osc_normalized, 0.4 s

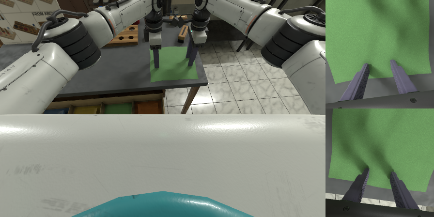R 621 -146 815, 0 0 -100, 100 10 0, 51. L 607 36 818, 0 0 -100, -99 -10 0, 52. Base. Head 0 66. Camera 130 0 1253, 41 0 -91, 0 -100 0

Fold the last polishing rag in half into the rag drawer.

[0.000, 0.000, -0.029, 0.000, 0.000, 0.000, 0.20, 0.000, 0.000, -0.034, 0.000, 0.000, 0.000, 0.17, 0.000, 0.000, 0.000, 0.000, 0.000]
